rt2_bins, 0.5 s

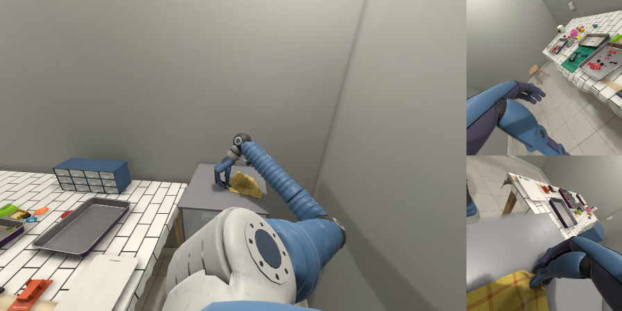R 85 -871 147, -10 -4 -99, 94 32 -11, 3, tips 14 25 144, 22 43 141, 6 42 142, -10 41 138. L 752 -114 439, 0 0 -100, -100 0 0, 116, tips 15 27 139, 23 -111 142, 6 -111 142, -10 -112 137. Camera 14 -97 695, 5 -90 -44, -100 -7 3

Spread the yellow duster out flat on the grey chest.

0 129 128 168 131 119 126 255 128 128 128 128 127 127 128 128 128 128 128 128 128 128 128 128 128 128 0 128 128 128 128 128 128 128 128 128 128 128 128
